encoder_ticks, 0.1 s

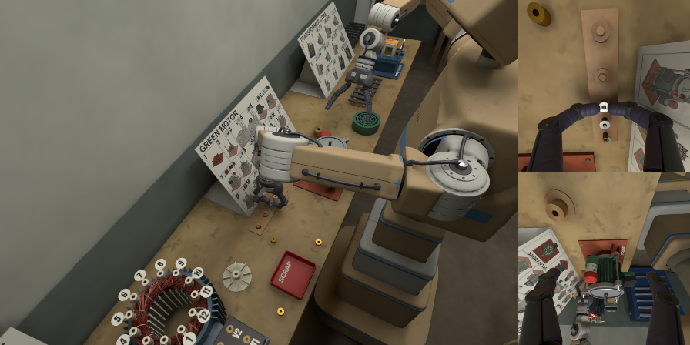R joints 109 56 -114 132 -45 8 -8, 311 -169 181, 5 54 -84, -100 9 0, 126, tips 0 -75 146, 0 74 147. L joints 93 13 -126 77 -55 9 -24, 435 198 14, 0 0 -100, 100 -1 0, 9, tips 0 13 130, 0 -12 130. Torso joints 540. Base. Camera 124 692 862, 38 -54 -76, -87 -48 -9
3292,2690,756,3548,1539,2140,1955,126,0,-75,146,0,74,147,3103,2199,615,2925,1418,2152,1772,9,0,13,130,0,-12,130,540,0,0,2048

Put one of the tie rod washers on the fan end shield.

3293,2690,756,3548,1539,2140,1956,126,0,-75,146,0,74,147,3104,2199,615,2926,1417,2153,1772,0,0,11,128,0,-8,128,540,0,0,2048
